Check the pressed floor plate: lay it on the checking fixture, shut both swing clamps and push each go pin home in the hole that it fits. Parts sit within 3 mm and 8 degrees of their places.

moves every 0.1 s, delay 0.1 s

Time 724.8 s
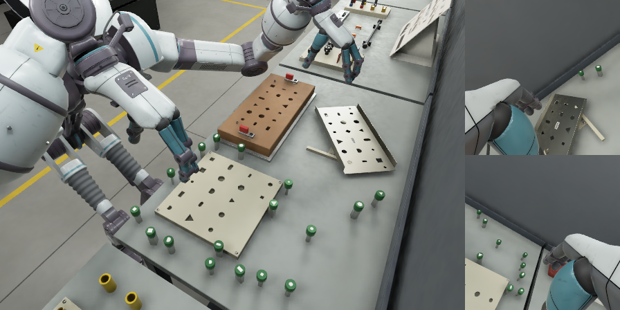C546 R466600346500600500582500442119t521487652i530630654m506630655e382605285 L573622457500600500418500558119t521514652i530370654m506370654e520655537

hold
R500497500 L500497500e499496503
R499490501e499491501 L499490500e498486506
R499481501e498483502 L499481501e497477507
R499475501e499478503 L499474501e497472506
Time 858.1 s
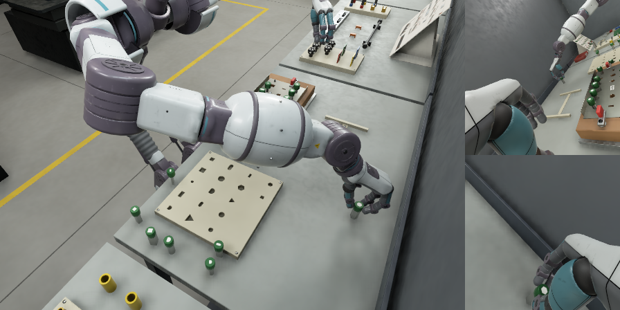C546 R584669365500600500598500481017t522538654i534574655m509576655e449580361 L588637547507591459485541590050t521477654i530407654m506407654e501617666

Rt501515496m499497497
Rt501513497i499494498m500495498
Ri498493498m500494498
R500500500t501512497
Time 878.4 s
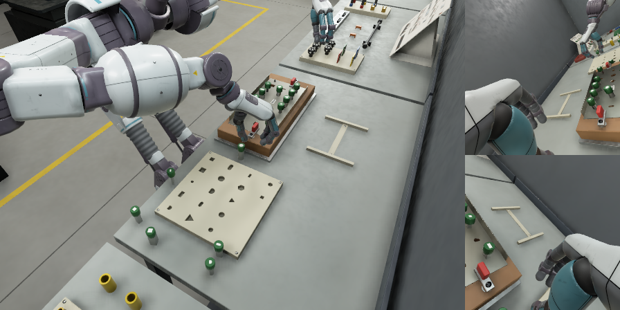C546 R514651409500600500599500490035t521530653i534585655m509586654e391574351 L588637547507591459485541590050t521477654i530407654m506407654e501618666

R479501441500510501500e455527503
R479501441499510501500e458521505
R481500442499509500500e463515507
R482500443499509500500e468513507
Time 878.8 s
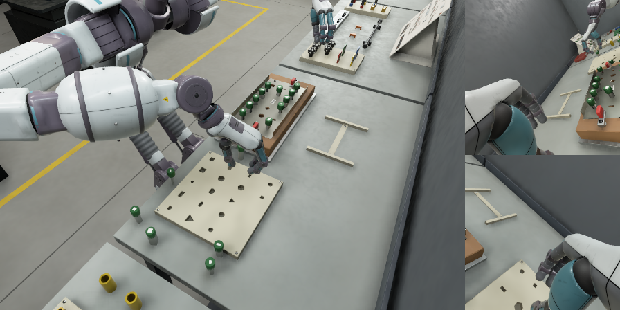C546 R504652383500600501597500475035t521530653i534585655m509586654e370585353 L588637547507591459485541590050t521477654i530407654m506407654e501617666

R481502443499509501500e473512507 Le500501500
R480505442499509501500e475512507
R480507444499509500500e478510508
R481508447499509500500
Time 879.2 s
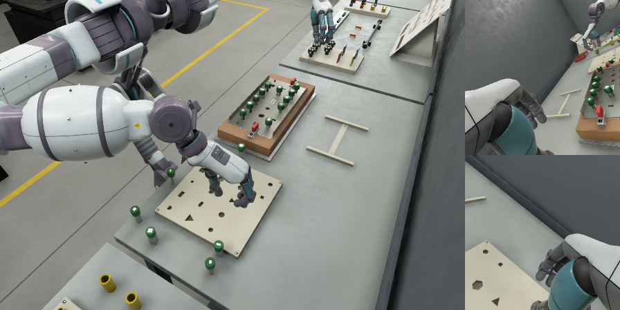C546 R496653358499600501593501462035t521530653i534585655m509586654e357590356 L588637547507591459485541590050t521477654i530407654m506407654e501617666

R484510455499507500500
R489513465500505500500
R494514479500504500500
R496512490499502500500
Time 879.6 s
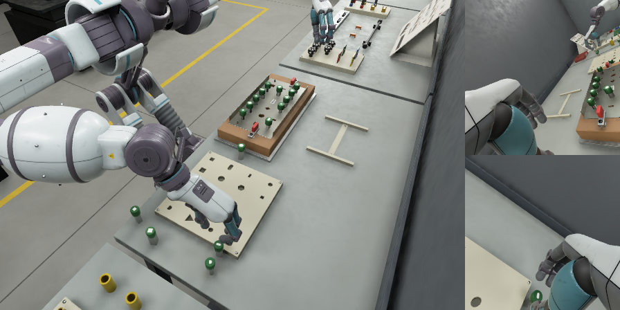C546 R489657338500600501588501453035t521530653i534585655m509586654e351594358 L588637547507591459486541590050t521477654i530407654m506407654e501618665

R498507497
hold
hold
hold
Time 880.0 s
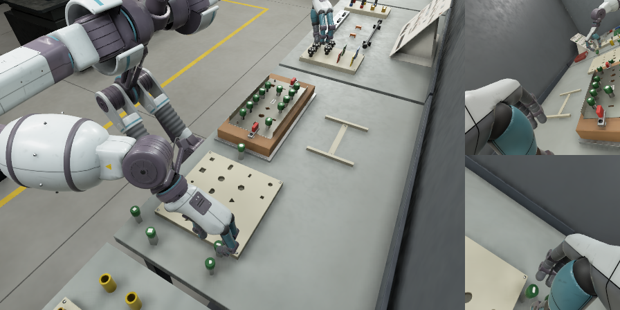C546 R488661336500600500587500451035t521530653i534585655m509586654e350595358 L588637547507591459485541590050t521477654i530407654m506407654e502618665

R504504501
R507508502t500502500i500498500m500499500
R507512502t500506500i500495500m500496500
R505513501i500495500
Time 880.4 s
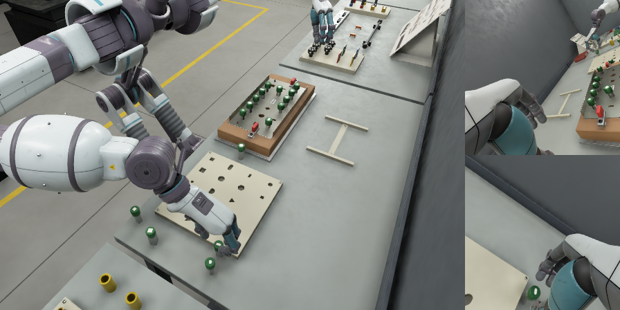C546 R489662336500600500587500451034t521531653i533585655m509585654e352594358 L588637547507591460485541590050t521477654i530407654m506407654e501618665

R502512500t500505500i500494500m501496500
R500509499t500504500i500494500m501496500
R499507500t500504500i500494500m500496500
R500505500t500504500i500494500m500496500
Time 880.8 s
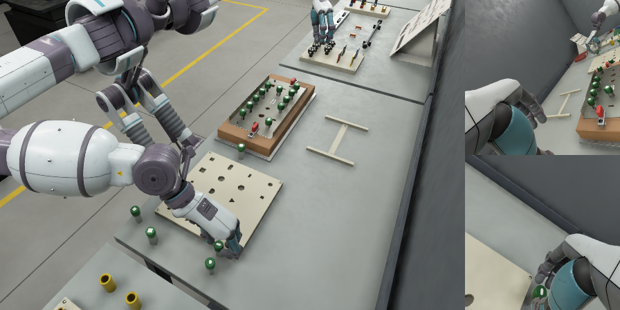C546 R490667336500600500587500451022t521537653i534578655m509581654e354595357 L588637547507591460485541590050t521477654i530407654m506407654e502618665

R500503500t500504500i500494500m500496500
R500502500t500501499i500499499m500501500
Rt501507498i499497498m500498499
Rt501514496i499495498m499495498
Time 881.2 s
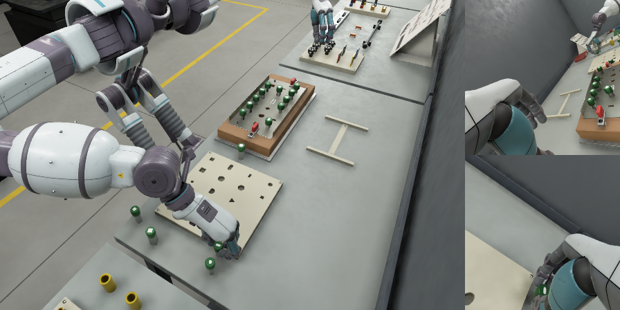C546 R490669336500600500587500451016t521539654i534573655m509577654e354595357 L588637547507591459485541590050t521477654i530407654m506407654e502618665

Rt502517495i499492497m499492497
hold
Ri498491497m500492497
R500495500
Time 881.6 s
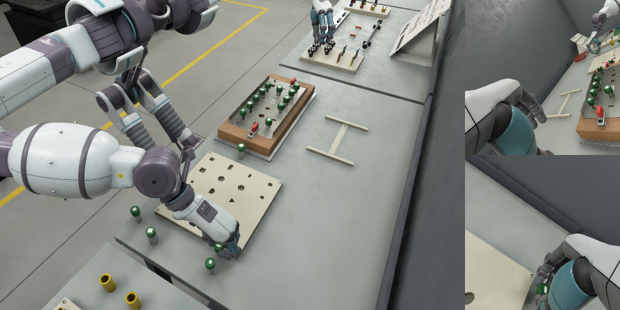C546 R490669336500600500587500451013t522541653i534573654m508577654e354595357 L588637547507591459485541590050t521477654i530407654m506407654e502618665

R500488500
R501477502500499500500e498493502
R501468507500498500500
R505461520500494500500
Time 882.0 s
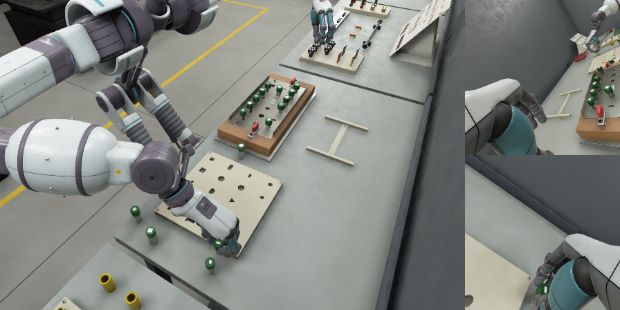C546 R490664336500600500588500452013t522541653i534573654m509577654e353594357 L588637547507591459485541590050t521477654i530407654m506407654e502618665

R507461534500489500500
R510465546500485500500
R512472554500482500500e509488498
R516483558500480500500
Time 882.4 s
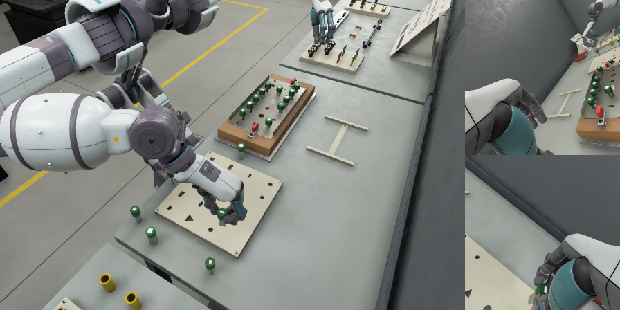C546 R493648350501600499594499465013t522541653i534573654m509577654e353591357 L588637547507591459485541590050t521477654i530407654m506407654e502618665

R519491560501479500500
R518497562501479500500
R516499563501478500500e526487493
R514501563501478500500e529487493
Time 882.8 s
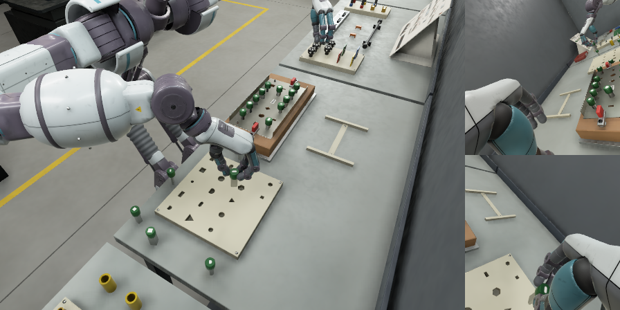C546 R501642376501600499600499495013t522541653i534573654m509577654e361586355 L588637547507591460485541590050t521477654i530407654m506407654e502618665

R515502562501478500500e534486493
R514503563502478500500e538487494
R515502564502478500500e541487494
R516501564501479499500e548487496
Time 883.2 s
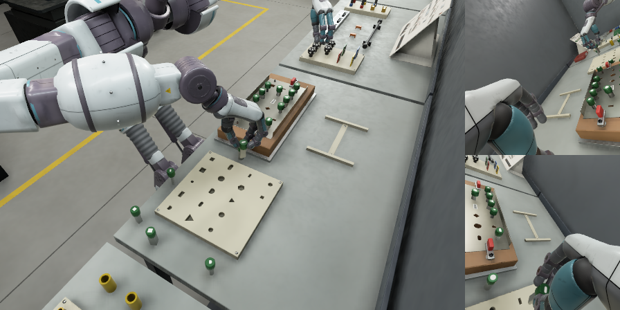C546 R507643402501600499596499527013t522541653i534573654m509577654e376580352 L588637547507591460485541590050t521477654i530407654m506407654e501618666

R517501564501479499500e554488498
R516501565502478500500e557488500
R515501564502478500500e560489504
R513501557501481500500e555493505
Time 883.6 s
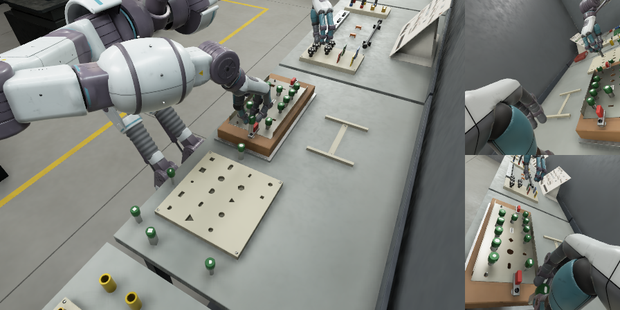C546 R514643430501600500583499556013t522541653i534573654m509577654e399574351 L588637547507591460485541590050t521477654i530407654m506407654e502618666

R510504549501484499500e547497506
R505513532502489499500
R502519516502495500500
R500519505501498500500
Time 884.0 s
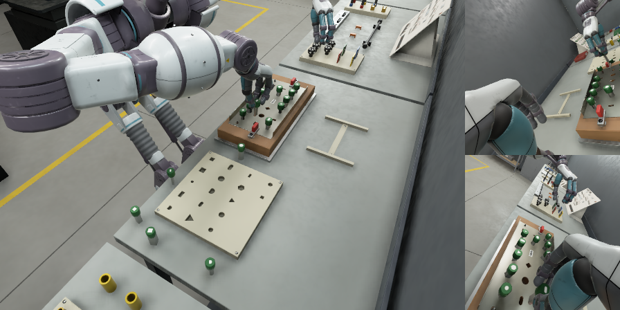C546 R518646451501600501567499574013t522541653i534573654m509577654e419572353 L589637547507591460485541590050t521477654i530407654m506407654e502618666

R499515501t500515496m500492497
R499511501
R500507502
R501503501
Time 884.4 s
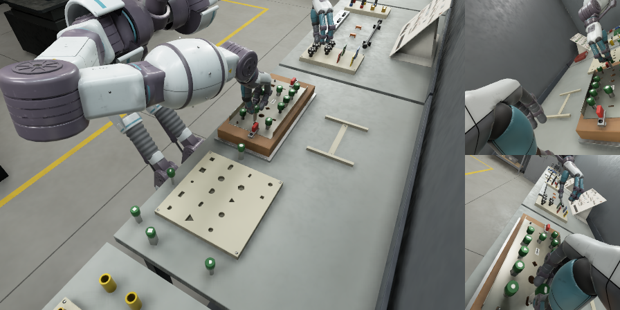C546 R518653452501600501566498576013t521541653i534573654m509577654e421576353 L588637547507591460485541590050t521477654i530407654m506407654e501618665

R500501500
hold
hold
R500504501499498498500e501496501
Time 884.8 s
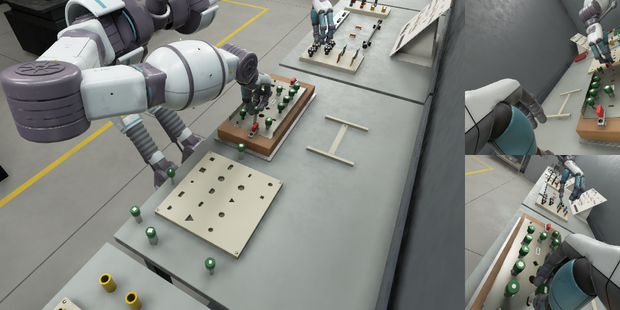C546 R518653452501600501566498576013t521541653i534573654m509577654e422576353 L588637547507591459485541590050t521477654i530407654m506407654e501618666

R499507502497496497500e503498501
R499507502e503502500
R499505501e503502501
R500505500
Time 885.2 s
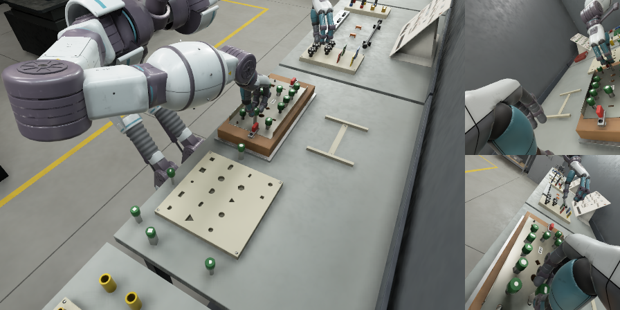C546 R518656453504600499563498578013t521541653i534573654m509577654e423576353 L588637547507591459485541590050t521477654i530407654m506407654e501618666

R500504500
hold
hold
hold
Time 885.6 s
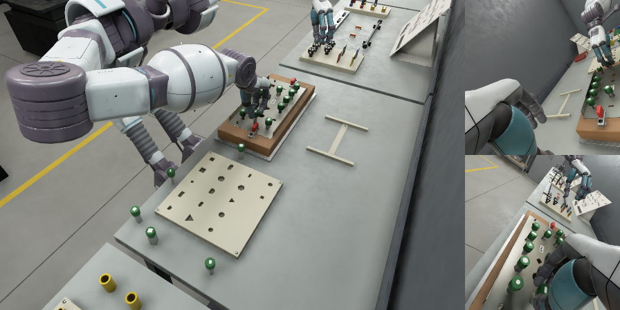C546 R518657453504600499563498578013t521541653i534573654m509577654e423577353 L588637547507591460485541590050t521477654i530407654m506407654e501618666

R500504501
R500508501
R501509501
R501508501
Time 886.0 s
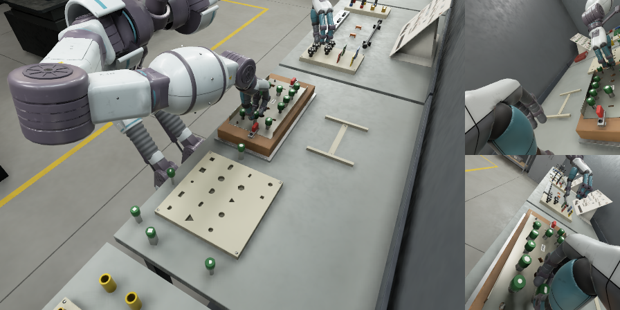C546 R518660453504600499563498578013t521541653i534573654m509577654e424578353 L588637547507591460485541590050t521477654i530407654m506407654e501618666

R500506501
R500503501t501512496i499495498m500493497
Rt500504499i500498500m500498499
R501502501t500499500i500501500m500501500
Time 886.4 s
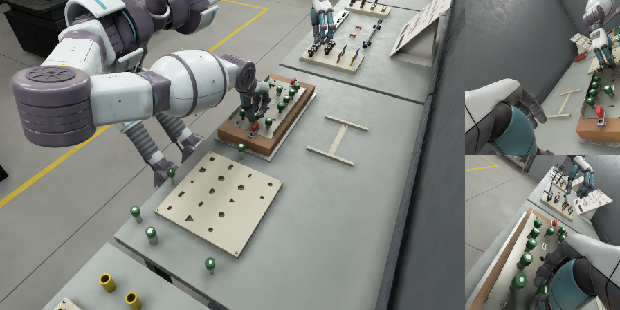C546 R518661453504600499563498578013t521541653i534572654m509577654e424579353 L588637547507591460485541590050t521477654i530407654m506407654e501618665

hold
Ri500502500m500501500
Rt500500499i500502500m500501500
Rt500498500i500504500m500504500
Rt500493500i500508500m500508500
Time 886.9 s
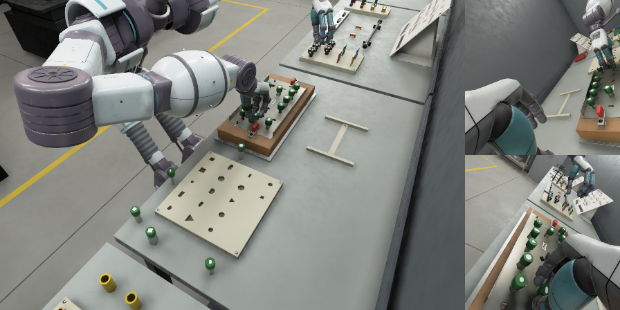C546 R518662453504600499563498578018t521538653i534574654m509579654e425579353 L588637547507591459485541590050t521477654i530407654m506407654e501618666

Rt501490500i500510500m500508500
Rt501493500m500505500
Rt501497500m500501500
Rm500499500
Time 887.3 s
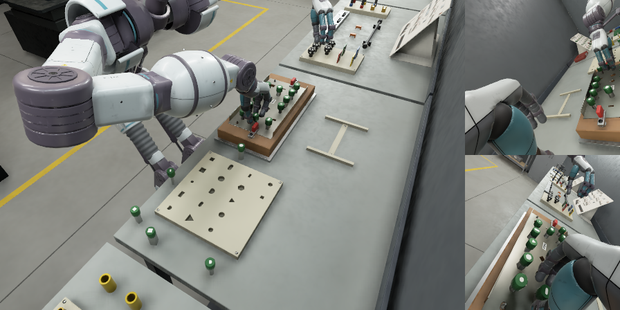C546 R518662453504600499563498578035t521530653i534584654m509587654e425579353 L588637547507591459485541590050t521477654i530407654m506407654e501618666

Rt500501500
hold
hold
R499492500
R498483497e492489500
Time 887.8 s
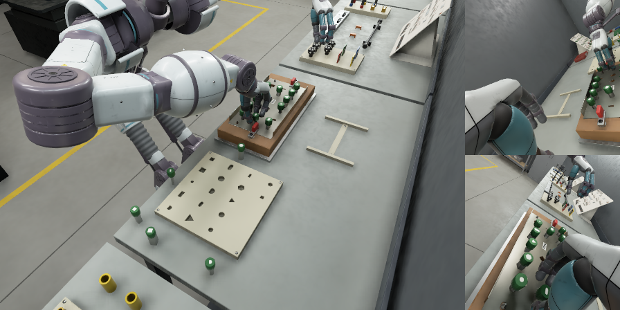C546 R518662453504600499563498578035t522530653i534585654m509586654e425579353 L588637547507591459485541590050t521477654i530407654m506407654e501618666

R496476487
R494475475
R491485457
R488496443500500501500e451515492
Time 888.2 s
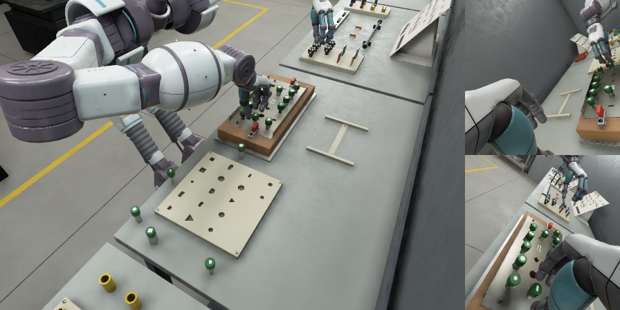C546 R516653448504600499563498578035t522530653i534585654m509586654e417576352 L589637547507591459485541590050t521477654i530407654m506407654e501618666

R486502437e449515494
R485502438e453517497
R484501439500500502500e457515499
R484501439e461511501
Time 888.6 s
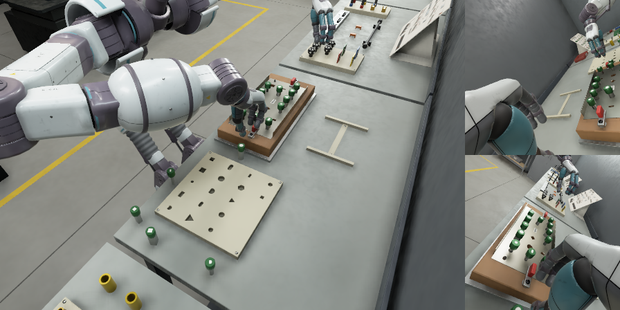C546 R511652422504600499563498578035t522531653i534585654m509586654e395583349 L588637547507591459485541590050t521477654i530407654m506407654e501618665

R484501438e464512502
R484501437e468512503
R485501437e476506504
R487499437499499502500 Le500501500
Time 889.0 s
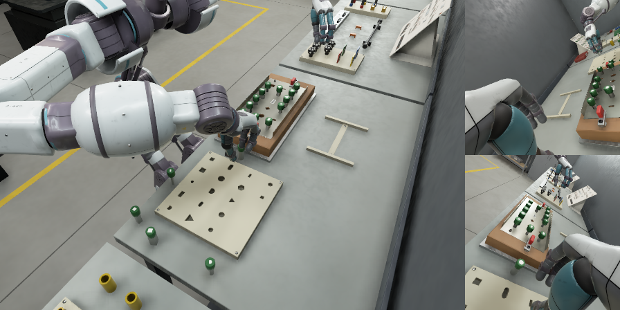C546 R503652396503600500563498578035t522531653i534585654m509586654e379589350 L588637547507591459485541590050t521477654i530407654m506407654e501617666

R488499438e488505502 Le500497500
R488503439e492508501
R487506440500501502500e494506501
R487501440e499502500
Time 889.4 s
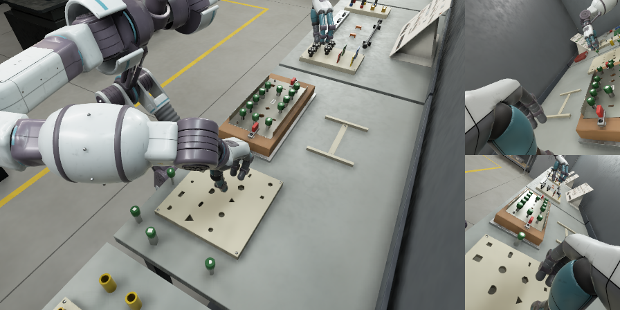C546 R497652369502600500562499579035t522531653i534585654m509586654e372591351 L588637547507591459485541590050t521477654i530407654m506407654e501618666

R487502441e503502499
R488505441499500501500e505500499
R488509443
R488512447499500502500
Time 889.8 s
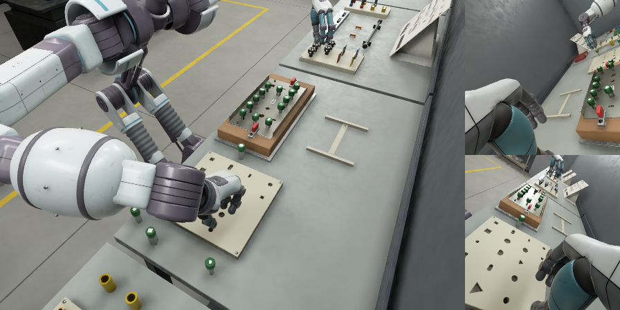C546 R491653344502600501562498578035t522531653i534585654m509586654e371592351 L588637547507591459485541590050t521477654i530407654m506407654e501618665

R490515456
R493516467
R497514481
R500511493
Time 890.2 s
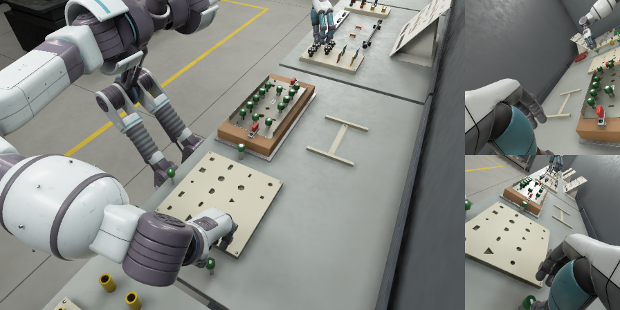C546 R487658325501600501562499578035t522531653i534585654m509586654e375595350 L588637547507591460485541590050t521477654i530407654m506407654e501618665

hold
R500502500
hold
hold
